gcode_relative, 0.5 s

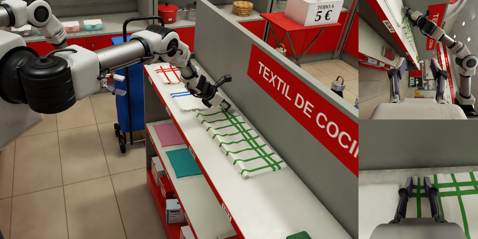R 771 -476 921, 53 -53 -67, -71 -71 0, 27. L 584 -75 1010, 9 -99 -5, -13 -6 99, 60. Camera -372 -755 1686, 74 33 -59, 43 -90 3

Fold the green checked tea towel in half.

T1 G91 G1 X2.0 Y2.6 Z0.0 A0.0 B0.0 C0.0 S33.9
